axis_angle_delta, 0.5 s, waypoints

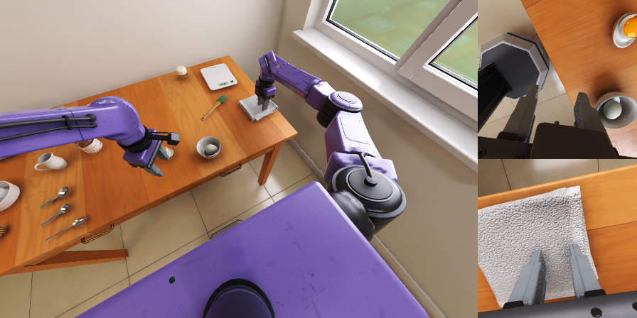R 607 -436 805, 0 0 -100, -100 1 0, 31. L 418 80 942, 0 0 -100, 81 -58 0, 47. Camera 108 -31 1389, 42 -23 -88, -47 -88 0

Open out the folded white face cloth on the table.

right position: 0.0 0.0 -2.3; rotation: -0.02 -0.42 0.91 0.3
left rotation: -0.28 -0.82 0.50 0.1
